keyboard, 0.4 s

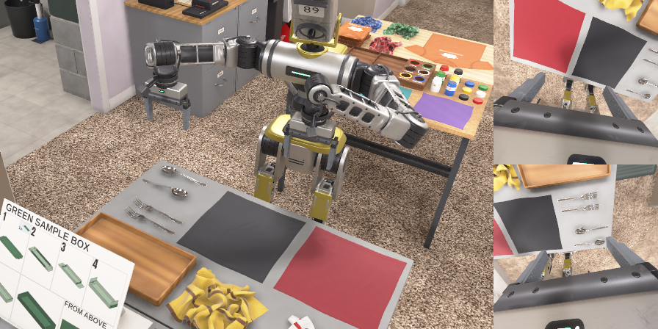R -193 788 1269, 0 100 0, -92 0 40, 110. L 203 790 1108, 0 100 0, -92 0 40, 110. Base. Camera 1952, 3 59 80, 100 -5 0

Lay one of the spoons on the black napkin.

B 54 -3 -7.0
